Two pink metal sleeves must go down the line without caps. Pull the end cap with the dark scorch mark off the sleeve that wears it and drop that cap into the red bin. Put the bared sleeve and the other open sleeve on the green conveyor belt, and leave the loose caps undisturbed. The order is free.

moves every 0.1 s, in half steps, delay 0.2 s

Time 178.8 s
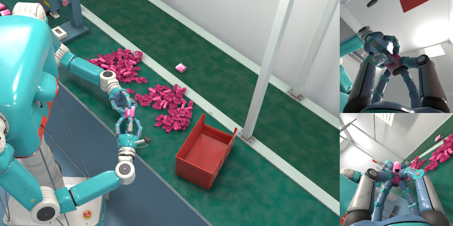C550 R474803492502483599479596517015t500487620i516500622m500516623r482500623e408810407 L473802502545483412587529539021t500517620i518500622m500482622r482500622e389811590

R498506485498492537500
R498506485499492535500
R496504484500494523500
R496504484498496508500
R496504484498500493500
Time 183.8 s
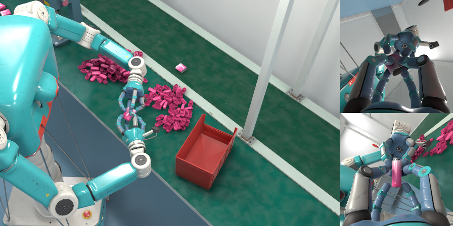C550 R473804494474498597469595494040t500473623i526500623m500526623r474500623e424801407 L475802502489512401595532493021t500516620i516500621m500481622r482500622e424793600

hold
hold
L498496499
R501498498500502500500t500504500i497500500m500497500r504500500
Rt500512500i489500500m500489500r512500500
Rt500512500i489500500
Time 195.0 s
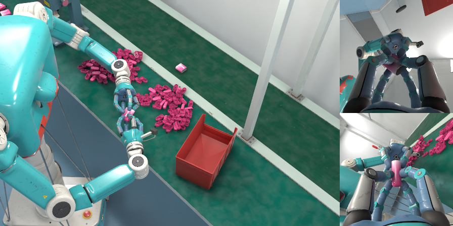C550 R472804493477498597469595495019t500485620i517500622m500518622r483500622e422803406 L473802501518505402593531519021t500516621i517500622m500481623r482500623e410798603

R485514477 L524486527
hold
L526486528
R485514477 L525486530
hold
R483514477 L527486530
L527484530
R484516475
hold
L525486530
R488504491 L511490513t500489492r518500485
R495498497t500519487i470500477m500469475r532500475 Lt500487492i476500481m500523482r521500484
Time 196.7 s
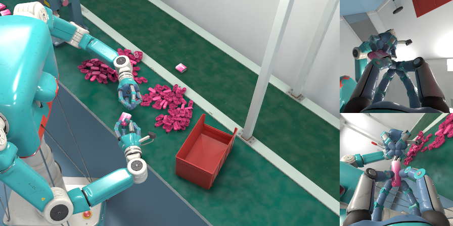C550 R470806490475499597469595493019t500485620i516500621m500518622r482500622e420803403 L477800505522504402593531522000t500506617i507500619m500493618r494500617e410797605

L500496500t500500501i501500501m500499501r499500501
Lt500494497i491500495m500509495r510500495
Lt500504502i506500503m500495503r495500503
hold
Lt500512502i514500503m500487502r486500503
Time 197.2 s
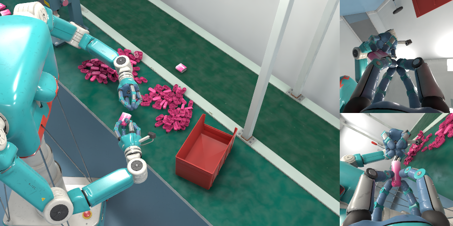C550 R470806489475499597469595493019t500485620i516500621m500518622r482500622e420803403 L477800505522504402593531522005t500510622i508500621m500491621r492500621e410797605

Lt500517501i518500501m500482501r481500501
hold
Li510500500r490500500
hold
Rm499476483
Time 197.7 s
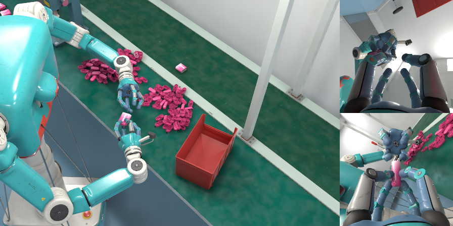C550 R470806489475499597469595493019t500485620i516500621m500518622r482500622e420803403 L477800505522504402593531522036t500525623i523500623m500476623r476500623e410797605

R498498499502504501500m499476483 L494500498498498499500
R496498499506512502500m499476483e479510492 L487504494496492499500
R494498500508516502500m499476484 L480506490494484498500
R494498500508516502500 L475508487490478497500
R496498501506512502500m499476484r527500482 L475510485491476495500
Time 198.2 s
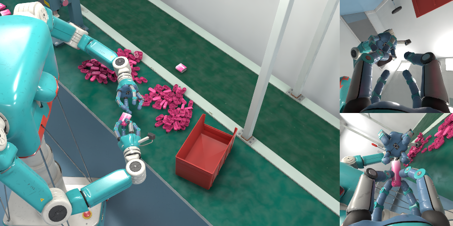C550 R470806489479497598468595496019t500485620i516500621m500518622r482500622e418804403 L476800505524503403592531524043t500528623i528500623m500472623r472500623e408798604

Rm499476484 L478508484491480495500
Rt500515491m499476484 L482506481492482498500
Rm499476484 L485506479492484498500
R500496500m498476484 L485506479494486498500
Rm498476484 L488506482494488498500
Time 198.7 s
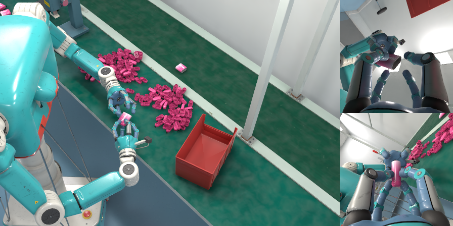C550 R469807490487493599467594502019t500485620i516500621m500518622r482500622e413807402 L471803501541495409587531538043t500528623i528500623m500472623r472500623e395806598

Ri478500486m498476485 L491504487496490499500
Rm498476485
Rm498476485 L499496498
Rm498476485
Rm498476485
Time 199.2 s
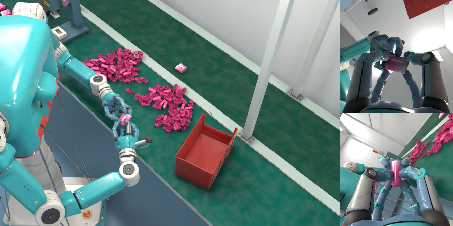C550 R469806490487493599467594502019t500485620i516500621m500518622r482500622e413807402 L468805497551490415583532546043t500528623i528500623m500472623r472500623e387810591

Rm498476485 L497496503
Rm498476485 L495498505
Rm498476485 L494498507
Rm498476485 L495498505
Rm498476485 L497498503
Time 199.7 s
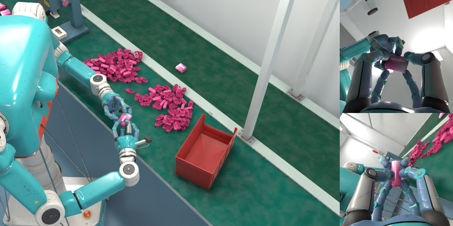C550 R469806490487493599467594502019t500485620i516500621m500518622r482500622e413807402 L468805497551490415583532546043t500528623i528500623m500472623r472500623e387810592

Rm498476485
Rm498476485 L498496501
Rm498476485 Lt500496500i496500500m500504500r504500500
Rm498476485 Lt500488500i488500500m500512500r511500500
Rm497476485 Lm500512500r511500500
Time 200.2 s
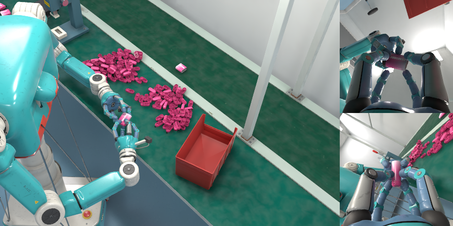C550 R469806490487493599467594502019t500485620i516500621m500518622r482500622e413807402 L467805498551490415583532546043t500528623i528500623m500472623r472500623e385810592

Rm497476485 L500498500t500488500i488500500m500512500r512500500
Rm497476485 Lt500495497i493500496m500508496r508500496
Rm497476485 Lt500487491i482500488m500518488r520500487
Rm497476485 Lt500481487i475500482m500525481r528500480
Rm497476485 Li475500483r526500482
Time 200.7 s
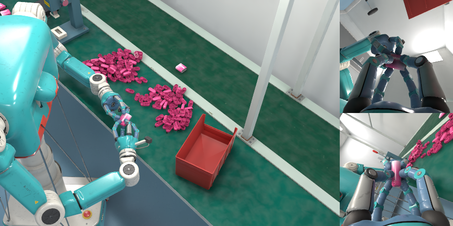C550 R469806489487493599467594502019t500485620i516500621m500518622r482500622e413807402 L467806498551490415583532546023t500519624i517500623m500483623r481500624e385810592

Rm497476485 Lt500483490r525500484
Rm497476485 Lr525500483
Rm497476485
Rm497476485
Rm497476485
Rm497476485
Rm497476485
Rt500512493i483500490m498481489r521500487
Rt500504498i494500497m499493497r508500497
Rt500499500i501500500m500501500r499500500
Rt500498500i502500500m500502500r498500500
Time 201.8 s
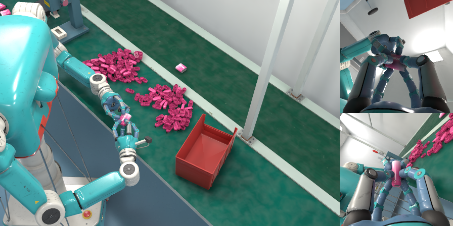C550 R469806490487493599467594502019t500485620i516500621m500518622r482500622e413806402 L467806498551490414583532546022t500518622i518500622m500483622r482500622e386810592

Rt500496500i504500500m500502500r497500500 Lt500482489i474500482m500526482r527500482
Rt500496500i505500500m500503499r496500500 Lt500483490i475500484m500524484r525500484
Rt500492501i508500501m500507500r492500500
Rt500492502i507500501m500508500 Li475500483
Rt500493503i506500502m500505501r495500501
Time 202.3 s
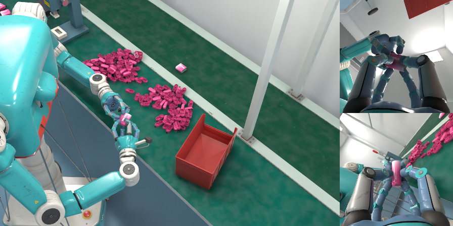C550 R469806490487493599467594502027t500482620i520500621m500522622r478500622e413807402 L467806498551490415583532546021t500518622i517500622m500483622r482500622e385810592

Rt500496502i504500501
hold
R496498499500498500500t500499500 L500496500502504501500
R494500500500496500500t500499500 L500496500504508501500
R491500504500496500500 L501496502506514502500
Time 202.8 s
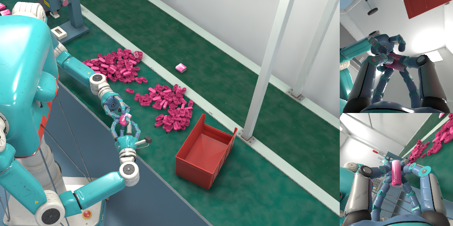C550 R469806490487493599467594502042t500473623i527500623m500528623r471500623e413807402 L467806498551490415583532546021t500518622i517500622m500483622r482500622e385810592

R488500507501496498500 L503494503508518502500
R489500511501494498500 L503494503510520503500
R492500512500494500500 L502496501510518503500e543478524
R495498511500496500500 L502496501508516502500
R496496507500496500500 L502494501506512502500
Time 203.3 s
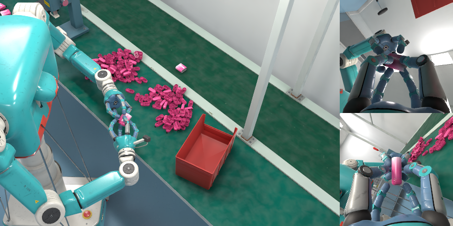C550 R467807491483493598468595501043t500472623i528500623m500528623r471500623e413807403 L468805498539497408588531537021t500518622i517500622m500483622r482500622e395805599

hold
hold
hold
hold
hold
R502498501t500504500i496500500m500496500r505500500
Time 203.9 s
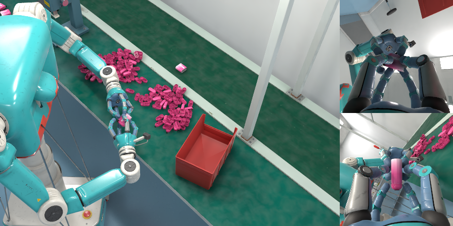C550 R466807493480493598468595500043t500472623i528500623m500528623r471500623e415806404 L468805499531501405590531530021t500518622i517500622m500483622r482500622e401802602

Rt500512500i489500500m500488500r512500500
R500496500i489500500r512500500
Rt500511500i488500500m500488500r512500500
Rt500503498i496500498m500497498r505500497 L498496499
Rt500512492i483500490m500483490r517500489
Rt500521485i471500479m500472479r529500478 Lr525500483
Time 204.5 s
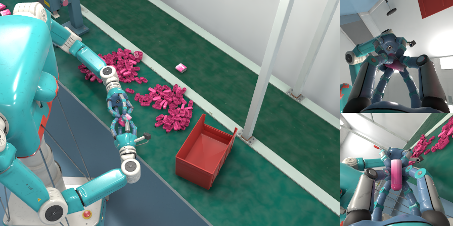C550 R467807493480493598468595500026t500481624i520500624m500519624r480500624e415806405 L468805499532501405590531530021t500518622i517500622m500483622r482500622e401802602

Rt500525482i466500473m500470476r529500476 Lt500482489i486500490m500514490r527500481
Rt500526481i465500471m500477481r523500482 Lt500480487i485500490m500515490r530500478
Rt500524483i466500472m500481484 Lt500477484i482500486m500518486r533500474
Rt500523485r519500485 Lt500480487i485500489m500514490r530500478
Lt500478485i482500486m500517486r533500474
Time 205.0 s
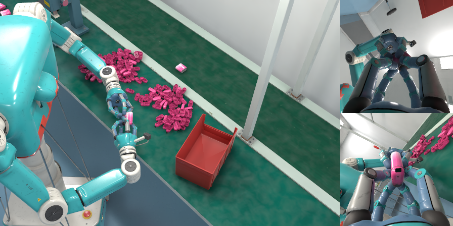C550 R467808493480493598467595500009t500483621i518500622m500505615r495500615e415806405 L468805498531501405590531530009t500518621i506500615m500495615r483500622e401802602

Lt500477484i480500484m500519485r534500472
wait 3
R497498497 L501496502
R495498497
L503494503
R495500497 L505494505
L507494506
R493502494 L507492506
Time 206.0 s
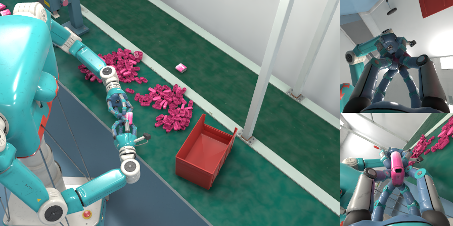C550 R467807493480493598467595500009t500483621i518500622m500505615r495500615e415806404 L468805498531501405590531530009t500517621i506500615m500495615r483500622e401802602

L507492506
R494502492t500523484i465500472m500479483r521500483 L506494508
Rt500513492i480500486m500480486r519500486 L501496504t500480487i483500487m500516488r532500476
R497498497t500490507i510500508m500510508r489500508 Lt500485492i490500493m500509494r525500483
Rt500492507i508500507m500508508r491500508 L500494500
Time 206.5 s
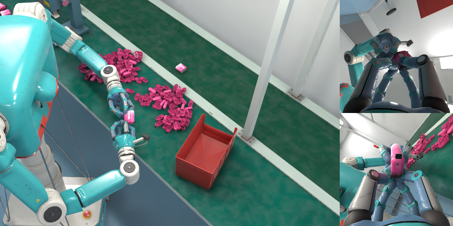C550 R466808492480493598467595500000t500493616i506500615m500505615r495500615e414807404 L469804499532501405590530530008t500517621i505500615m500495615r482500622e402802602

R496498499t500495505i506500506m500506506r493500507 L501494502
R496498499t500506497i490500495m500490495r509500496 L501494502
R497498497t500501501i500500501m500500501r500500501 L501496502t500487493i492500495m500507496r522500486
R497498497t500499501 L502496501t500492496i499500499m500501500r516500491
L502494501
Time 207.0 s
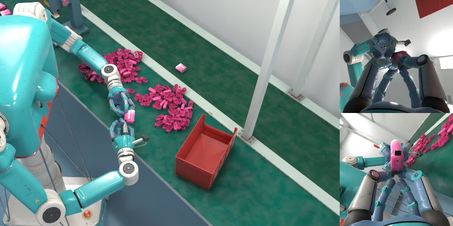C550 R465809491480493598468595500009t500488622i511500622m500511622r489500622e413807403 L470804500532501405590531530009t500518621i506500616m500495615r482500622e402802602

R496498499 L501494502t500491496i498500499
hold
R496498499m500501500 L499496502
hold
hold
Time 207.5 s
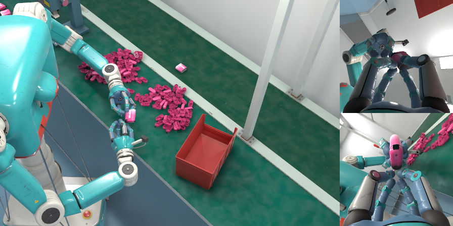C550 R464809491480493598468595500012t500487623i512500623m500512623r488500623e413807403 L471804500532501405590531530012t500519622i508500617m500494616r483500621e402801603

hold
R501500496t500492500i509500500m500508500r491500500
R502502494t500483500i517500500m500517500r483500500
R499500496t500484500i517500500m500517500r483500500
R501498498502502501500t500489500
R505494497504506499500 Lt500489495r515500492
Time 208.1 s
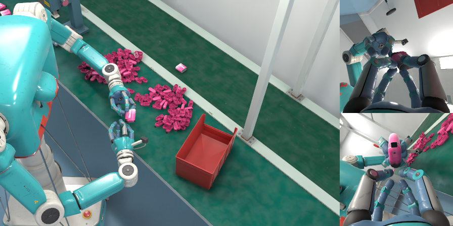C550 R464810490480493598468595500025t500480623i518500623m500518623r482500623e412807403 L471804501532501405590531530012t500519622i508500617m500493616r483500621e402801603

R511492497509512498500r497500500
R516488496513518499500
R522486494515522500500
R522486494515522498500
R522486496515520500500
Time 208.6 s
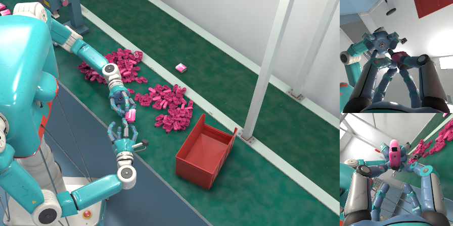C550 R467809489488487598468594509048t500469623i530500623m500530623r470500623e409809404 L471804501532501405590531530012t500519622i508500617m500493616r483500621e402801603

R518486501513516499500
R515488506509512498500
R511488511
R508488515
R505490512500502500500 Lr515501492
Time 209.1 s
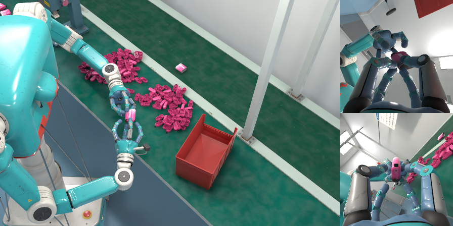C550 R473806489504475597472593525048t500469623i530500623m500531623r469500623e405811409 L471804501532501405590531530012t500519622i508500617m500493616r483500621e402801603

Lr515501492
Lr515501492
Lr515501492
R498498499 Lr515502492
Lr515502492
R496498501498498499500t500504500i496500500m500496500r504500500 Lr515502492
Rt500512500i488500500m500488500r512500500 Lr514502492
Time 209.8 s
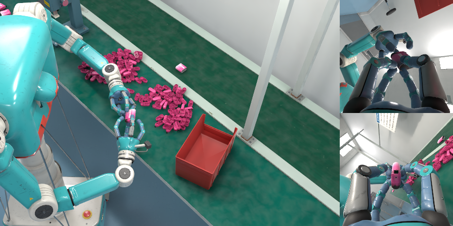C550 R475804491506475597473593526048t500469623i530500623m500531623r469500623e406811410 L471804501532501405590531530012t500519622i508500617m500493616r483500621e402801603

Rt500512500i488500500m500488500 Lr514502492
Rt500513500i488500500m500487500r512500500 Lr515502492
Rt500503498i495500498m500495498r505500498 Lr515502492
Rt500511494i484500492m500484492r516500492 Lr515502492
Rt500518488i474500483m500475483r526500483 Lr515502492
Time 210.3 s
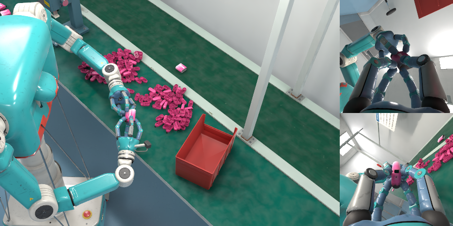C550 R474805491505476597473593525025t500481624i520500624m500519624r480500624e406811410 L471804501532501405590531530012t500519622i508500617m500493616r482500621e402801603

Rt500521488i471500481m500472481r529500481 Lr515502492
Rt500520488r529500481 Lr515502492
Rt500521487i471500480m500471480r531500479 Lr515502492
Rt500522486i470500479r531500478 Lr515502492
Ri469500478m500470479r532500477 Lt500488494i494500497m500504497r517502491
Rt500523485i468500476m500468476r533500475 Lt500485491i491500494m500508494r521502488
Rt500525483i465500472m500466473r536500472 Lt500482490i488500492m500512492r524502485
Lt500480488i485500489m500514490r528502482
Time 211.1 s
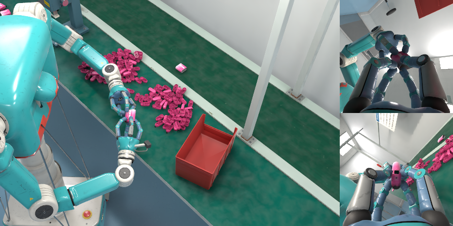C550 R474805491505475597473593525021t500483622i517500622m500517622r482500622e406811410 L471804500531501405590531530011t500519622i507500617m500494616r482500621e402801603

Lt500483491i487500491m500512492r523502486
Lt500494497i496500497m500504497r508501496
Lt500501500i501500500m500499500r499500500
Lt500502500i503500501m500497501r498500500
Lt500503500i503500500m500496500r497500500
Lt500504500i504500500m500496500r496500500
Lt500511501i515500504m500484504r489500501
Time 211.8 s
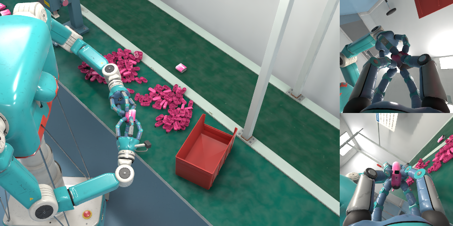C550 R474805491505475597473593525020t500483621i517500622m500517622r482500622e406811410 L470804500531501405590531530015t500521622i509500617m500492616r480500622e402801603

Lt500512501i518500505m500482506r489500501
Lt500507501i517500505m500483506r492500501
Li511500503m500488503
L499496504i506500502m500493502
L495494517t500499500i504500501
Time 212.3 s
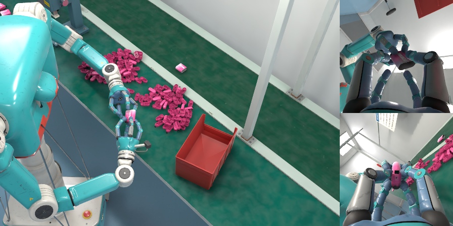C550 R474805491505476597473593525020t500483621i517500622m500517622r482500622e406811410 L471803501532501405590530530045t500532623i526500622m500474622r469500623e402801603

L491492535
L489488542m500499500
L486486546m500499500
L479478546
Rr536500471 L475470547
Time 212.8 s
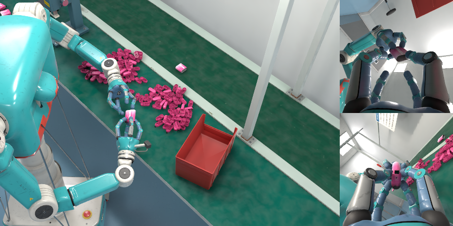C550 R474805491505476597473593525020t500483621i517500622m500517622r482500622e406811410 L469802508532501405590530530049t500532623i531500623m500469623r469500623e398800606

R500496500493498496500 L475470539
R502498501485496494500 L478476527
R506498502477492492500 L488486515
R505498503472490490500
R505498503470490488500
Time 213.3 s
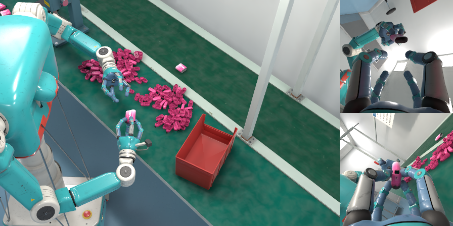C550 R475805491502483599475595517020t500483621i517500622m500517622r482500622e408810408 L463796519532501405590530531049t500532623i531500623m500469623r469500623e390794615

R505498505468490487500
R505498505468488487500
R505498503468488487500
R505498503468490487500
R505498505468490489500
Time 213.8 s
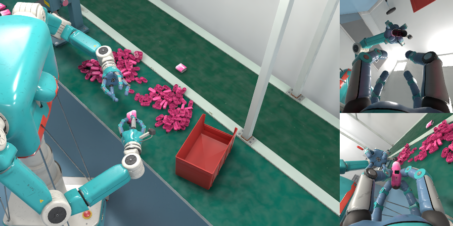C550 R476806492492509599485598490020t500483621i517500622m500517622r482500622e419803401 L463796519532501405590530530049t500532623i531500623m500469623r469500623e389794615

R505498505468488489500 L498496499
R505498505468488487500
R505500505468490487500
R505502505468490487500
R505502505468488487500
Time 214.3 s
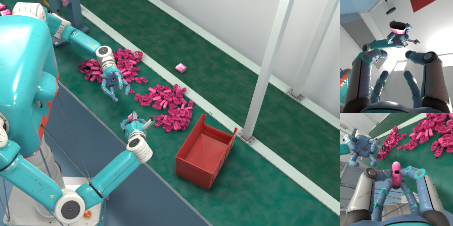C550 R478808493485543589500590457020t500483621i517500622m500517622r482500622e431793398 L463796519532501405590531530049t500532623i531500623m500469623r469500623e389794615

R506502508468488489500
R506504508466490489500
R504506507466490487500
R504506507468488487500
R504508507470488488500
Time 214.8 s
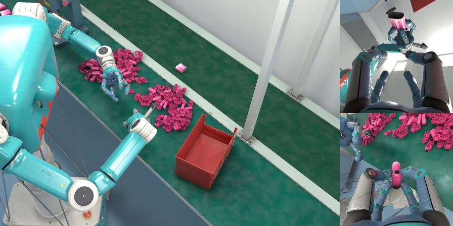C550 R479810494483567572514574434020t500483621i517500622m500517622r482500622e442782401 L463796519532501405590531530049t500532623i531500623m500469623r469500623e389794615

R506510508468490487500
R506510508468490487500
R506512508468488487500
R506516508468490487500
R506516508468490487500
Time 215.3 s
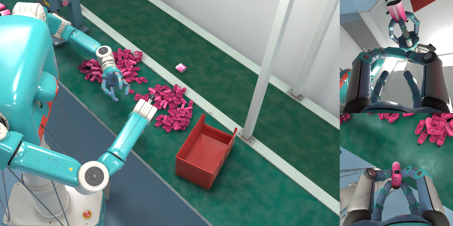C550 R482814496486589544531546417020t500483621i517500622m500517622r482500622e450772410 L463796519532501405590530530049t500532623i531500623m500469623r469500623e389794615

R506516508468490487500
R506518508468490487500
R506520508468490489500
R504522507472490490500e504478555
R504522507476492489500
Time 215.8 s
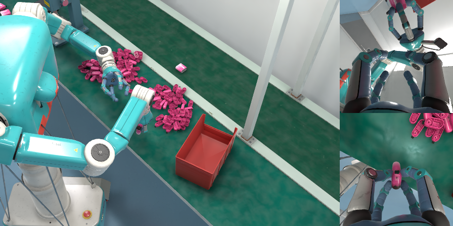C550 R484821497494599514543515411020t500483621i517500622m500517622r482500622e454765424 L463796519532501405590531530049t500532623i531500623m500469623r469500623e389794615

R503526505486494492500t500524484i464499471r536499470
R499526502493496496500
R498516499
R500504500
hold
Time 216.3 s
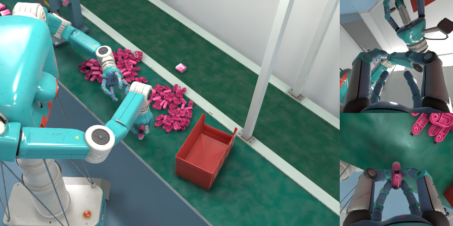C550 R485828498500600497549498413020t500483621i517500622m500517622r482500622e454763435 L463796519532501405590530530049t500532623i531500623m500469623r469500623e389794615

hold
R498500499
R498506499
R498510499
R498508501
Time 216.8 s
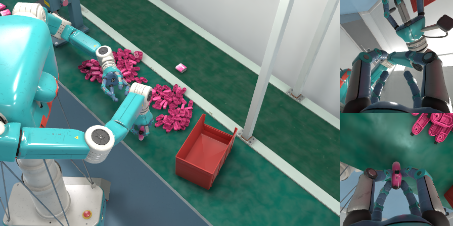C550 R485829498500600498549498413020t500483621i517500622m500517622r482500622e453763435 L463796519532501405590530530049t500532623i531500623m500469623r469500623e389794615

R498506501
R500504500
R500502500
R500500500
hold
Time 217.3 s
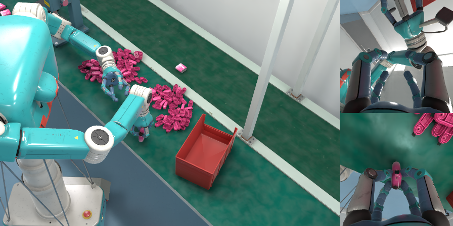C550 R485832498500600498549498413020t500483621i517500622m500517622r482500622e453765436 L463796519532501405590531530049t500532623i531500623m500469623r469500623e389794615

R498498499
hold
hold
hold
R500500500
hold
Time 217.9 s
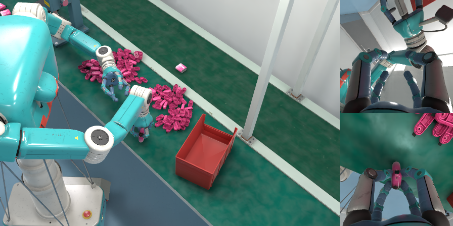C550 R485833498500600498549498413020t500483621i517500622m500517622r482500622e452765436 L463796519532501405590531530049t500532623i531500623m500469623r469500623e389794615

R498500499
hold
R498498499
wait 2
R500498500
hold
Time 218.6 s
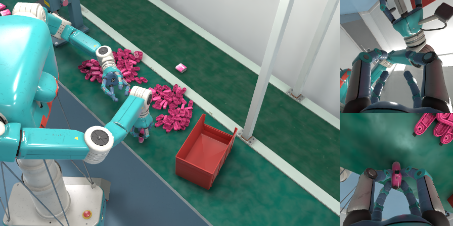C550 R485833498500600498549498413020t500483621i517500622m500517622r482500622e452766436 L463796519532501405590530530049t500532623i531500623m500469623r469500623e389794615

R498500499
R498502499
Rt500523485i464499470m499466473r537499469
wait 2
R500498500
R500496500t500518490i471499480m499472482r530499479
Rt500506497i489500495m500489495r512500495
Rt500499500i501500500m500501500r499500500
Rt500498500i502500500m500502500r498500500
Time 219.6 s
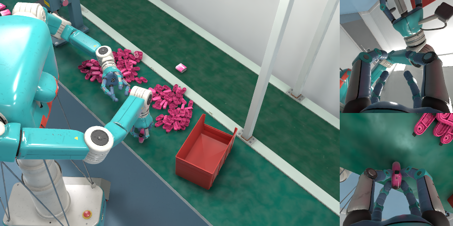C550 R485833498500600498549498413020t500483621i517500622m500517622r482500622e452766436 L463796519532501405590531530049t500532623i531500623m500469623r469500623e389794615

Rt500497500i503500500m500503500r497500500
Rt500497500i504500500m500504500r497500500
Rt500494500i506500500m500506500r495500500
Rt500495501i505500501m500506501
Ri504500501r497500501
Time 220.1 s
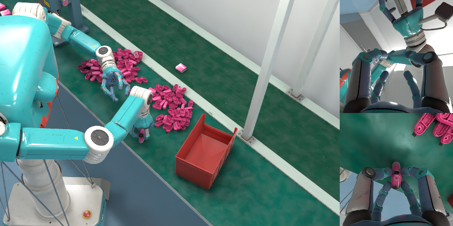C550 R485833498500600498549498413028t500479622i521500622m500521622r478500622e452766436 L463796519532501405590531530049t500532623i531500623m500469623r469500623e389794615

Rt500498501
R498494501
R498488501
R498480499
R501474498
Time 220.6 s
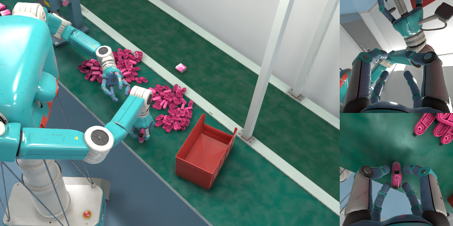C550 R485833498500600498549498413039t500474623i526500623m500526623r474500623e452766436 L463796519532501405590530530049t500532623i531500623m500469623r469500623e389794615

R500474500
R498480501
R498488499
hold
hold
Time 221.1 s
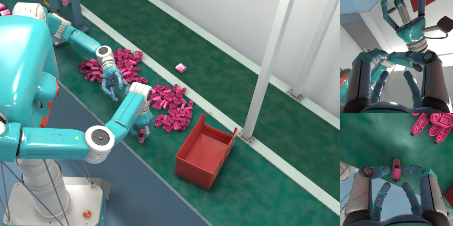C550 R485828498500600498549498413039t500474623i526500623m500526623r474500623e453764435 L463796519532501405590530530049t500532623i531500623m500469623r469500623e389794615

Rt500504500i496500500m500496500r505500500
Rt500512500i488500500m500488500r512500500
R498496501r513500500
Rt500509500i491500500m500491500r509500500
Rt500508497i488500495m500488495r513500494
R500496500t500503500i497500500m500497500r503500499
